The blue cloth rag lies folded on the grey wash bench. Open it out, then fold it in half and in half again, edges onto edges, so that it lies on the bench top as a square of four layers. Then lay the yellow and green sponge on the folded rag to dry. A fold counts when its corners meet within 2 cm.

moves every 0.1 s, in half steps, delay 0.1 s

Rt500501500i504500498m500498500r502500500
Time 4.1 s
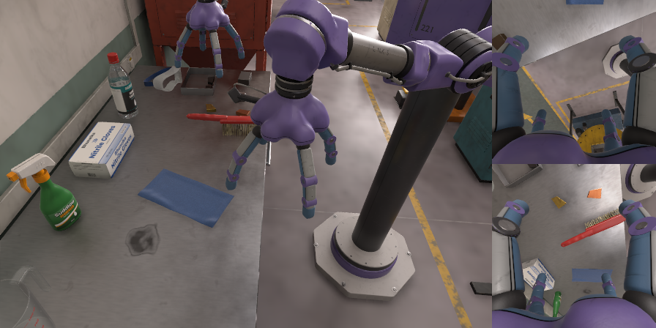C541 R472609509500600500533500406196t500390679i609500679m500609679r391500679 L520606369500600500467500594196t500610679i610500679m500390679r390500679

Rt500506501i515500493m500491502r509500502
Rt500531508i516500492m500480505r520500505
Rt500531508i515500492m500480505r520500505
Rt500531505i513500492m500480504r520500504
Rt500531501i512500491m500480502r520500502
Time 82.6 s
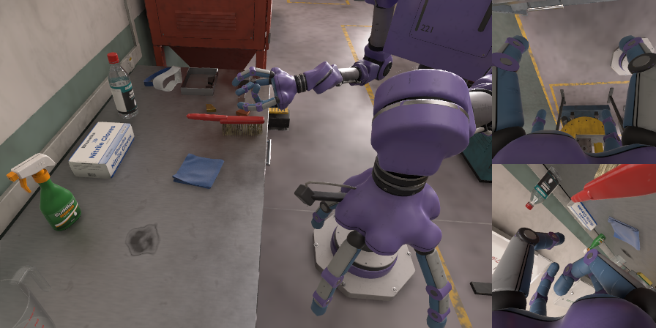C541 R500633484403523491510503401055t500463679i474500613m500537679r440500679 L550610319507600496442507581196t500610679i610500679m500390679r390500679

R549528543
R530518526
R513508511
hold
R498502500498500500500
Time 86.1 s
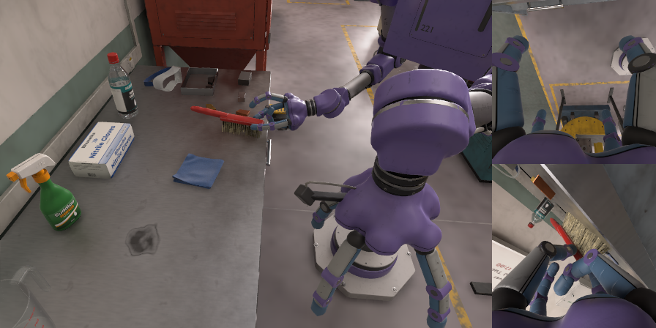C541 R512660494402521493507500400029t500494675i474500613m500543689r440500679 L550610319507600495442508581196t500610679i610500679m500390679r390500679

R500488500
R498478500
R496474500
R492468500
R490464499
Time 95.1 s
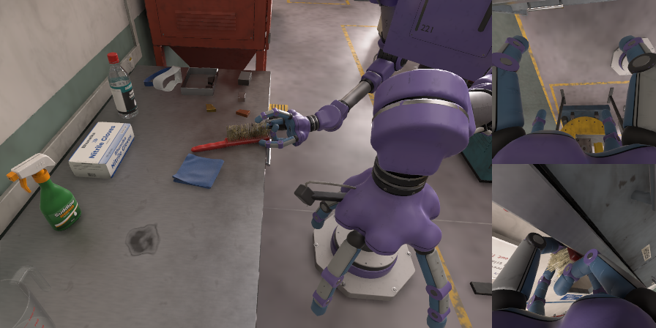C541 R516670480404512474527500404035t500475679i474500613m500529680r426500679 L550610319507600495442508581196t500610679i610500679m500390679r390500679

Rm500493499
Rt500502500m500490498
Rm500489497
Rt500504499m500489495
Rt500507497m501490494
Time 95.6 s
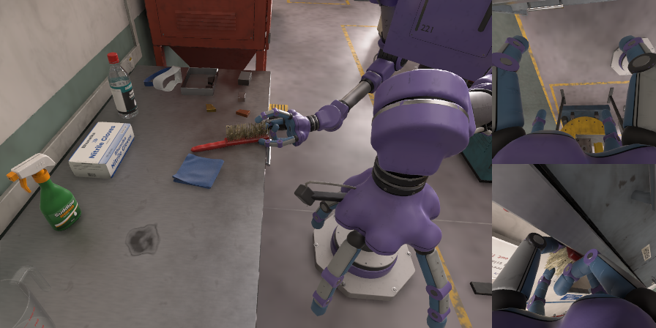C541 R516670480404512474527500404032t500473680i474500613m500524680r426500679 L550610319507600495442508581196t500610679i610500679m500390679r390500679

Rt500509495m501493495r515500500
Rt500510494m501495496
Rt500511494m501495496r514500500
Rt500510494m501493495
Rt500509495m500491495
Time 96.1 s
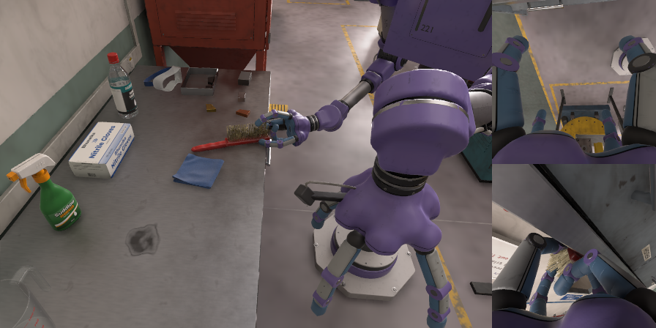C541 R516670480404512474527500404032t500476678i474500613m500527679r440500679 L550610319507600495442508581196t500610679i610500679m500390679r390500679

Rt500507497m500488495r504500500
hold
hold
hold
hold
Rt500497502m499495500r511500499
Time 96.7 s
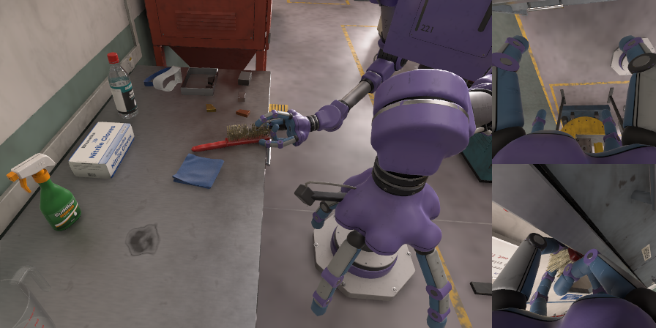C541 R516670480404512473527500404031t500477678i474500613m500527679r441500679 L550610319507600495442508581196t500610679i610500679m500390679r390500679

Rt500496503m499493500r514500499
Rt500495503m498491499r515500498
Rt500498501m498489497r517500497
Rt500502499m497490496r518501496
Rt500506496m497493495
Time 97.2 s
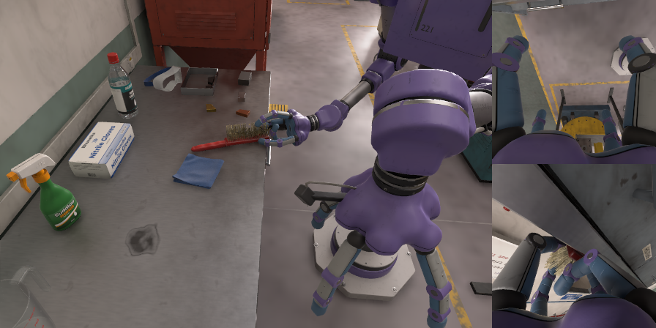C541 R516669480404512473527500404033t500471681i474500613m501523680r444500680 L550610319507600495442508581196t500610679i610500679m500390679r390500679

hold
Rt500505498m499502499r504499499
R502506502t500507497m498503499r507498498
Rt500510496m498503499r509498497
Rt500511495m498501499r512498497
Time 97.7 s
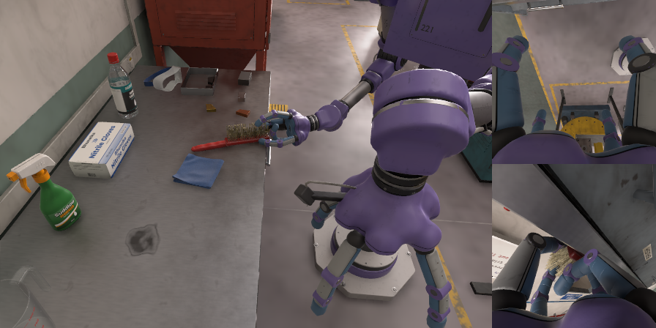C541 R516669480404512474527500404033t500474679i474500613m500527679r444499680 L550610319507600495442508581196t500610679i610500679m500390679r390500679

Rt500510495m498497499r514499496
Rt500507496m499493499r517501496
R502502500
R502498500
R500492500
